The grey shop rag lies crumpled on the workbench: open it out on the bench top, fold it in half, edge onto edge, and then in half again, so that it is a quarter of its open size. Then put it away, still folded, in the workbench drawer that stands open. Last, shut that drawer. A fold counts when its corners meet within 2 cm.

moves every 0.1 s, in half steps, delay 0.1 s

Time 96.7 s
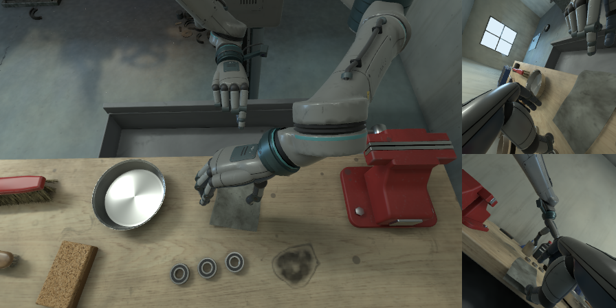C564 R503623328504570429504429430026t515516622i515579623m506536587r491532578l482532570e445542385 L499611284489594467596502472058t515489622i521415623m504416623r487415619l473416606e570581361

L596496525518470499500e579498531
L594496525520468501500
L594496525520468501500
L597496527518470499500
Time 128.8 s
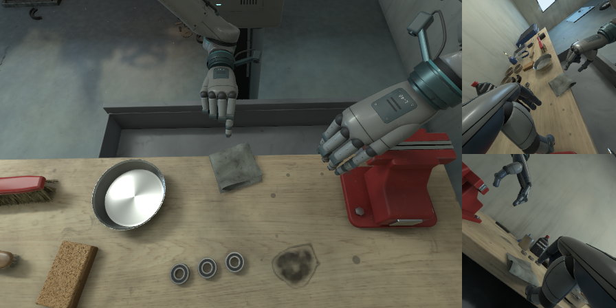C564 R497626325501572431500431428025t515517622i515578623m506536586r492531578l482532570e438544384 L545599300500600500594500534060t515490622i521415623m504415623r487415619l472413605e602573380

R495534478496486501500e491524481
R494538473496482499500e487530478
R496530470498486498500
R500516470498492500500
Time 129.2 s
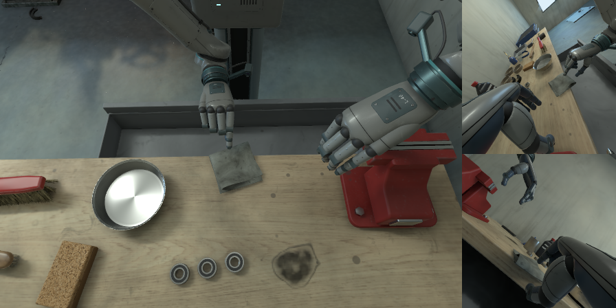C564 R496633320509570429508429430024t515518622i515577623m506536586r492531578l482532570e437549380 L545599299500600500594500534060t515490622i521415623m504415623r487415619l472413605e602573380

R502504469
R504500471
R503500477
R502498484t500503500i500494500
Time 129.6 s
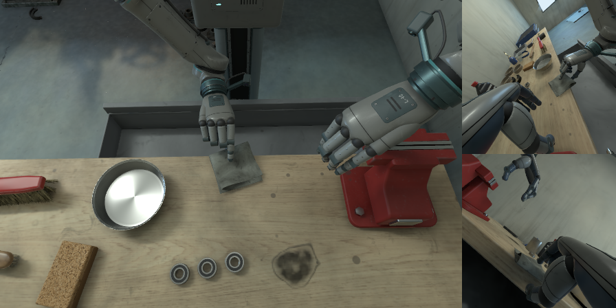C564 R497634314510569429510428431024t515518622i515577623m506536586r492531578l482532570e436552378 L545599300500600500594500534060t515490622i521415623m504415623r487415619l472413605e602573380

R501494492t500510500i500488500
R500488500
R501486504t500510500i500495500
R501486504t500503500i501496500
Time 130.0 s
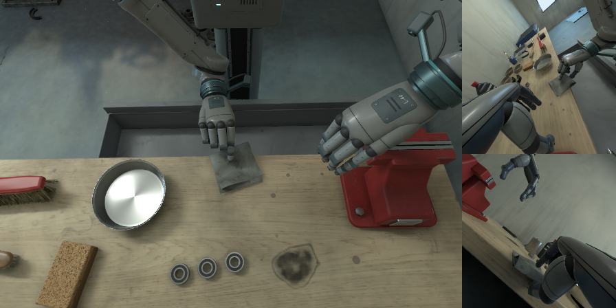C564 R497632312510569429510428431010t515526622i515566623m506536586r492531578l482532570e435552378 L545599299500600500594500534060t515490622i521415623m504415623r487415619l472413605e602573380

R501486504t500503500
R501488504t500499500i500499500
R498488502t500506498i500494499m500500499r500500499l500500499
R498488500t500503500i500499500m500500501l500500501
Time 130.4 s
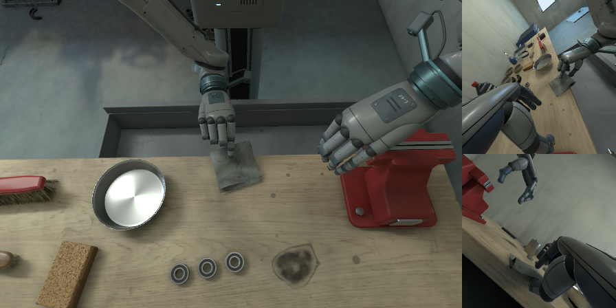C564 R497629313510569429510428431006t515529622i516564623m506536586r492531578l482532570e434550380 L545599299500600500594500534060t515490622i521415623m504415623r487415619l472413605e602573380

Rt500507498i501493498m500500499l500500499
R502500498t500502501i501496499m500500501l500500501
R501504496t499503501i500497500
Ri499506501
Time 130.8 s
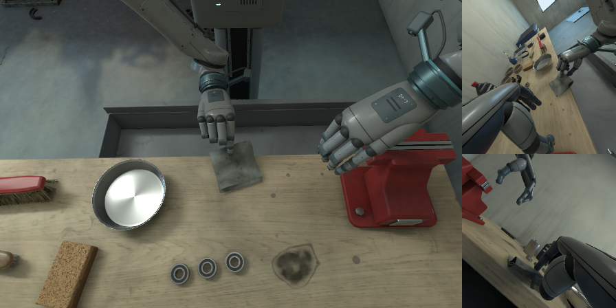C564 R497628313510569429510428431000t515534621i517558621m506536586r492531578l482532570e434549381 L545599300500600500594500534060t515490622i521415623m504415623r487415619l472413605e602573380

R500502498t500504500i499506501
R500502500t500505500i500497500
Rt500506500i500497500
R500500500t500505500i500501500
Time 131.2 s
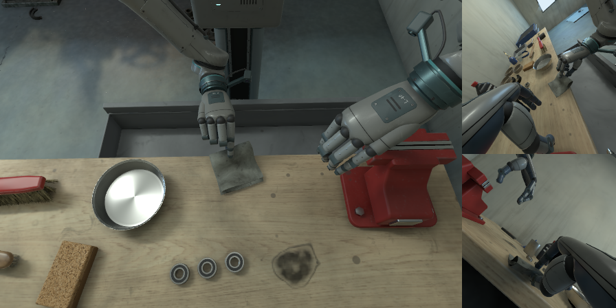C564 R497629313510569429510428431000t515538622i516560622m506536587r492531578l482532570e434549380 L545599300500600500594500534060t515490622i521415623m504415623r487415619l472413605e602573380

Rt500505499i501497499
Rt500506499i501496499
Rt500506499i501497499
Ri499505501
Rt500507499
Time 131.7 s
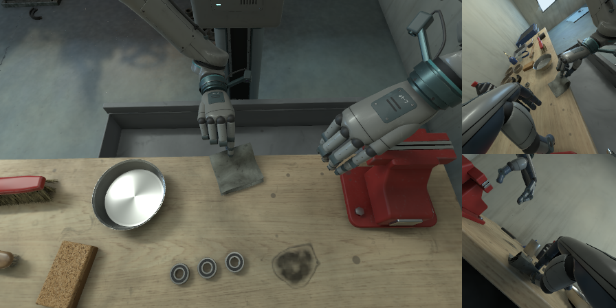C564 R497629313510569429510428431000t515540623i517558621m506537588r492531578l482532570e434549380 L545599299500600500594500534060t515490622i521415623m504415623r487415619l472413605e602573380

Ri499505501
Rt499507499i499501500
Rt499503499i500498500
Rt499503498i500498500
Ri500499500
Ri500496499
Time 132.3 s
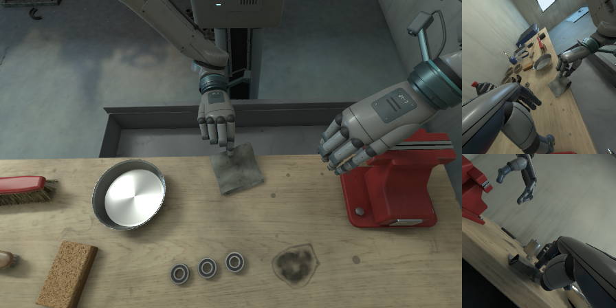C564 R497629313510569429510428431000t516541623i516562622m506537588r492531578l482532570e434549380 L545599299500600500594500534060t515490622i521415623m504415623r487415619l472413605e602573380

Rt499502499i501496499
hold
Rt499502499i499503501
Rt499502499i499505501
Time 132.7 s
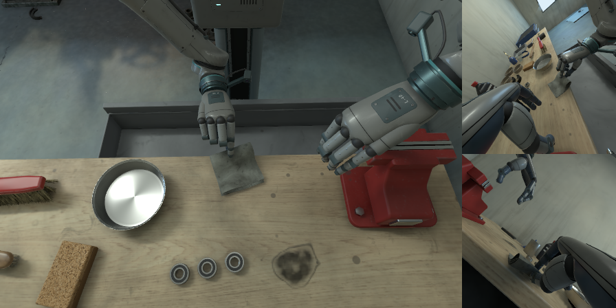C564 R497629313510569429510428431000t516540623i517559621m506537588r492531578l482532570e434549380 L545599299500600500594500534060t515490622i521415623m504415623r487415619l472413605e602573380

Ri499504501
Ri500497499
hold
Rt499501499
Ri499504501
Ri499505501
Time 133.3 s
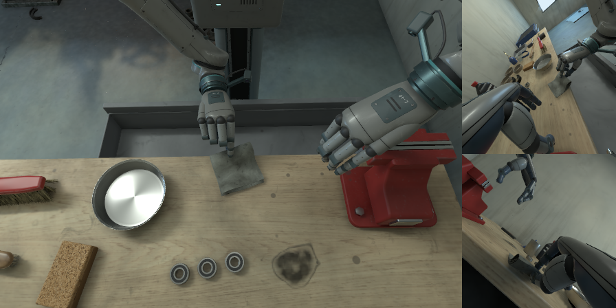C564 R497629313510569429510428431000t516540623i516559621m506537587r492531578l482532570e434549380 L545599299500600500594500534060t515490622i521415623m504415623r487415619l472413605e602573380

Rt499501500
Ri500499500
Ri501497500
Rt500501499i501496499
Ri501495499
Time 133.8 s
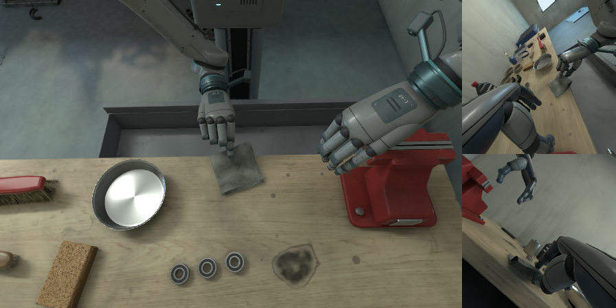C564 R497629313510569429510428431000t515539623i516562622m506537587r492531578l482532570e434549380 L545599299500600500594500534060t515490622i521415623m504415623r487415619l472413605e602573380

hold
Rt499500500i499504501
Ri499504501
Ri499502501
Ri501497499
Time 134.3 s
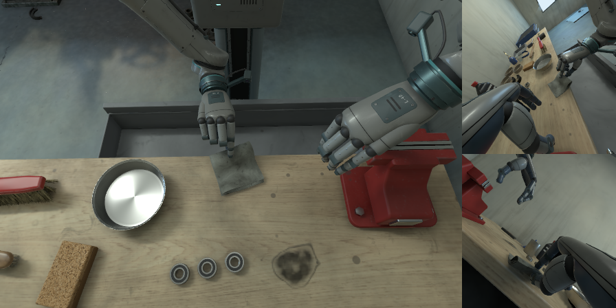C564 R497629313510569429510428431000t515539622i516562622m506536587r492531578l482532570e434549380 L545599299500600500594500534060t515490622i521415623m504415623r487415619l472413605e602573380

Ri501496499
hold
Ri499504501
Ri499506501
Rt500503499i499507501
Rt501514495i501493499m500499497r500499498l501500498
Rt500503500i500498500m500500499r499500500l501501500
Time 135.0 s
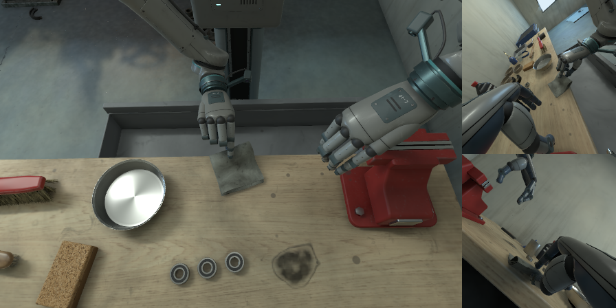C564 R497629313510569429510428431000t515538622i516565623m506536587r492531578l482532570e434549380 L545599299500600500594500534060t515490622i521415623m504415623r487415619l472413605e602573380

Rt499504500i500495499
Ri501495499m500500501
Rt499505499i500496499l500500501
Rt499506499m500499500
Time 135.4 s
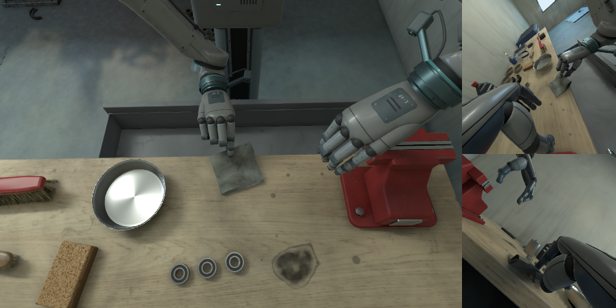C564 R497629313510569429510428431000t516541623i516559622m506537587r491531578l482532570e434549380 L545599299500600500594500534060t515490622i521415623m504415623r487415619l472413605e602573380

Ri500497499
Ri500499500
Rt499507499i499504501
hold
Rt499503498i500497499
hold
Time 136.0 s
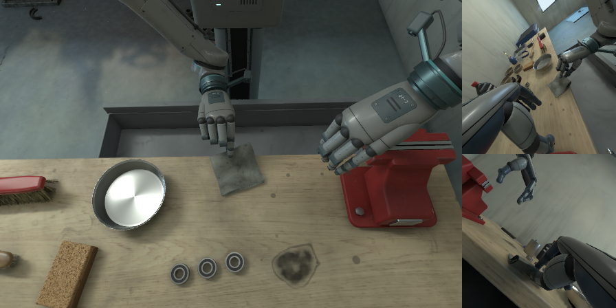C564 R497629313510569429510428431000t516541624i516562622m506538588r491531578l481532570e434549380 L545599299500600500594500534060t515490622i521415623m504415623r487415619l472413605e602573380

Ri500497499
Rt499502499i499504501
Rt499502499i499505501
hold
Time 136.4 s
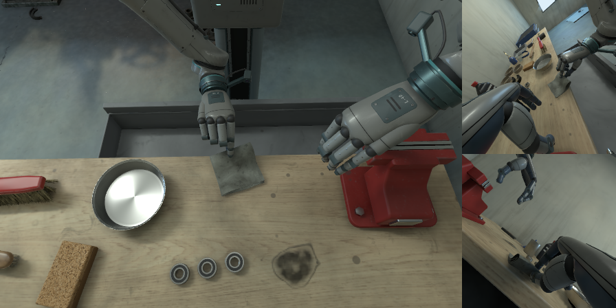C564 R497629313510569429510428431000t516541623i516560622m506537587r491531578l481532570e434549380 L545599299500600500594500534060t515490622i521415623m504415623r487415619l472413605e602573380

Ri500499500
Ri500496499
Rt499501499i501495499
hold
Ri499503500
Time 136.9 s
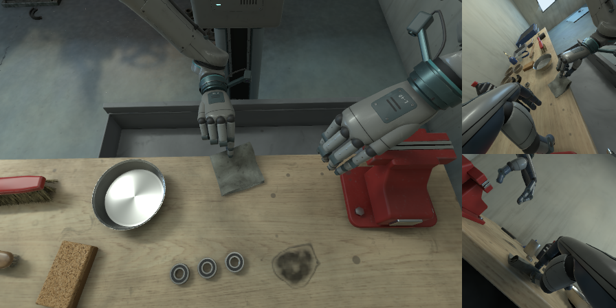C564 R497629313510569429510428431000t516540622i516560622m506537587r491531578l481532570e434549380 L545599299500600500594500534060t515490622i521415623m504415623r487415619l472413605e602573380

Rt499500500i499504501
hold
Ri499503501
Ri500499500
Ri501496499
hold
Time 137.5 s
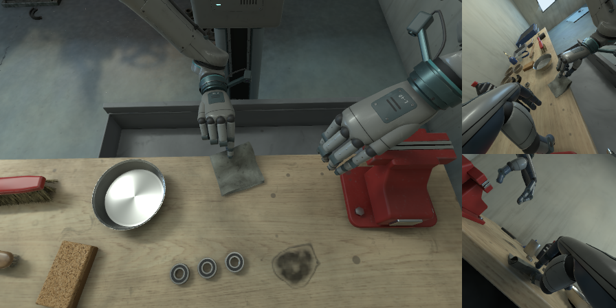C564 R497629313510569429510428431000t516539623i515564622m506537587r491531578l481532570e434549380 L545599299500600500594500534060t515490622i521415623m504415623r487415619l472413605e602573380

hold
Ri499503501
Ri499505501
Ri499504501
Ri500498500
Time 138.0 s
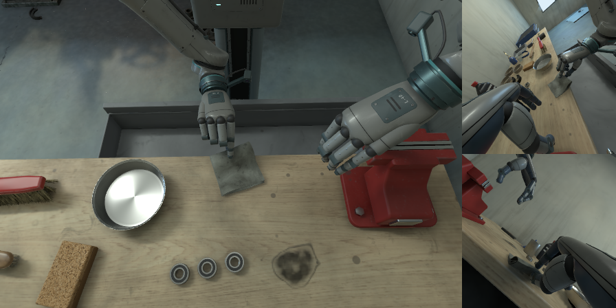C564 R497629313510569429510428431000t516539623i515565623m506537587r491531578l481532570e434549380 L545599299500600500594500534060t515490622i521415623m504415623r487415619l472413605e602573380

Ri501496499
Ri501495499
hold
Ri499503501
Ri499504501
hold
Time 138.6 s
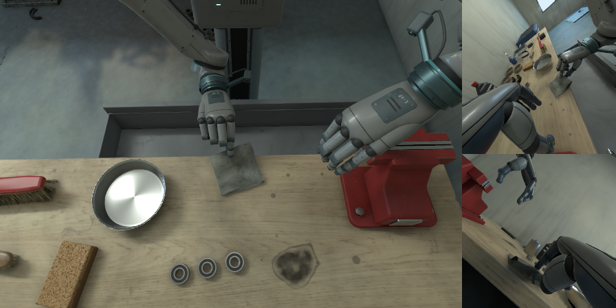C564 R497629313510569429510428431000t516539623i516560622m506537587r491531578l481532570e434549380 L545599299500600500594500534060t515490622i521415623m504415623r487415619l472413605e602573380

Ri500497499
hold
Ri500498499
Ri499504501
Ri499505501
hold
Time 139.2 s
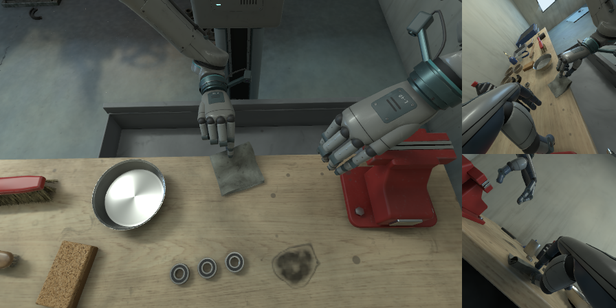C564 R497629313510569429510428431000t516539623i516563622m506537587r491531578l481532570e434549380 L545599299500600500594500534060t515490622i521415623m504415623r487415619l472413605e602573380

Ri500499500
hold
Ri500497499
Ri501496499
hold
Ri499503501
Ri499505501
Ri499504501
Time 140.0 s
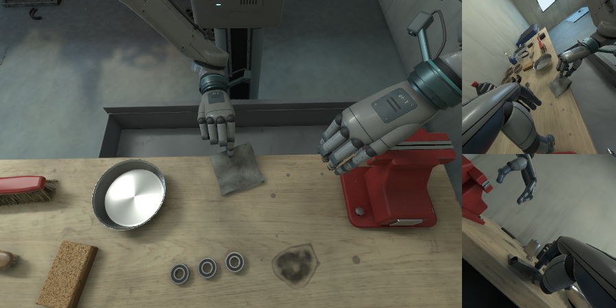C564 R497629313510569429510428431000t516539623i516562622m506537587r491531578l481532570e434549380 L545599299500600500594500534060t515490622i521415623m504415623r487415619l472413605e602573380

Ri500498500
Ri501496499
Ri501495499
hold
Ri499503501
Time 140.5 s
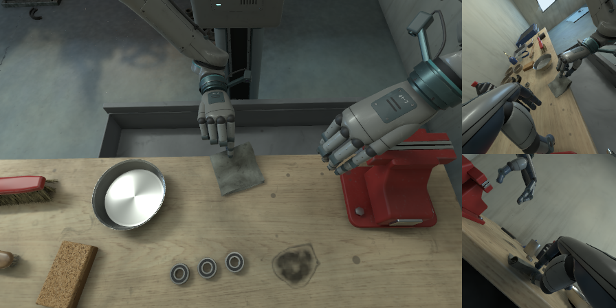C564 R497629313510569429510428431000t516539623i516560622m506537587r491531578l481532570e434549380 L545599299500600500594500534060t515490622i521415623m504415623r487415619l472413605e602573380

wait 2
Ri500498500
Ri501496499
Ri501495499
hold
